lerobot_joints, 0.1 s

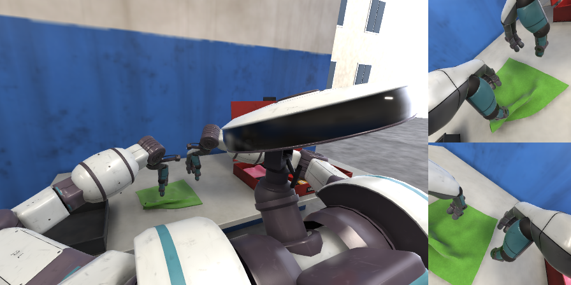R joints 118 38 -72 104 55 -83 60, 826 -68 924, 2 4 -100, 100 7 2, 60, tips 21 18 154, 30 98 155, 6 98 154. L joints 113 44 -68 111 58 -78 48, 786 94 900, 1 -2 -100, -96 27 -2, 66, tips 21 -15 153, 30 -101 155, 6 -101 155. Torso joints 275. Base. Camera -69 235 1361, 87 -40 -28, -41 -91 2
{"right_j1.pos": 118.2, "right_j2.pos": 37.9, "right_j3.pos": -71.9, "right_j4.pos": 104.5, "right_j5.pos": 54.9, "right_j6.pos": -83.2, "right_j7.pos": 59.7, "right_grip.pos": 50, "right_thumb_x.pos": 21.3, "right_thumb_y.pos": 17.7, "right_thumb_z.pos": 153.5, "right_index_x.pos": 30.0, "right_index_y.pos": 97.9, "right_index_z.pos": 154.5, "right_middle_x.pos": 5.7, "right_middle_y.pos": 97.8, "right_middle_z.pos": 154.2, "left_j1.pos": 113.0, "left_j2.pos": 44.0, "left_j3.pos": -68.4, "left_j4.pos": 110.7, "left_j5.pos": 57.7, "left_j6.pos": -78.4, "left_j7.pos": 47.9, "left_grip.pos": 55, "left_thumb_x.pos": 21.3, "left_thumb_y.pos": -15.1, "left_thumb_z.pos": 153.5, "left_index_x.pos": 29.9, "left_index_y.pos": -101.0, "left_index_z.pos": 154.6, "left_middle_x.pos": 5.5, "left_middle_y.pos": -101.0, "left_middle_z.pos": 154.7, "t1.pos": 275.4, "forward.pos": 0.0, "left.pos": 0.0, "turn_left.pos": 0.0}

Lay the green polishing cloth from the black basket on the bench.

{"right_j1.pos": 118.2, "right_j2.pos": 37.9, "right_j3.pos": -71.9, "right_j4.pos": 104.5, "right_j5.pos": 54.9, "right_j6.pos": -83.2, "right_j7.pos": 59.7, "right_grip.pos": 50, "right_thumb_x.pos": 21.3, "right_thumb_y.pos": 17.3, "right_thumb_z.pos": 153.5, "right_index_x.pos": 30.1, "right_index_y.pos": 97.5, "right_index_z.pos": 154.7, "right_middle_x.pos": 5.7, "right_middle_y.pos": 97.9, "right_middle_z.pos": 154.2, "left_j1.pos": 111.4, "left_j2.pos": 43.8, "left_j3.pos": -68.9, "left_j4.pos": 111.7, "left_j5.pos": 56.7, "left_j6.pos": -77.1, "left_j7.pos": 47.4, "left_grip.pos": 55, "left_thumb_x.pos": 21.4, "left_thumb_y.pos": -14.8, "left_thumb_z.pos": 153.5, "left_index_x.pos": 29.8, "left_index_y.pos": -100.9, "left_index_z.pos": 154.6, "left_middle_x.pos": 5.6, "left_middle_y.pos": -101.2, "left_middle_z.pos": 154.8, "t1.pos": 275.4, "forward.pos": 0.0, "left.pos": 0.1, "turn_left.pos": 0.0}
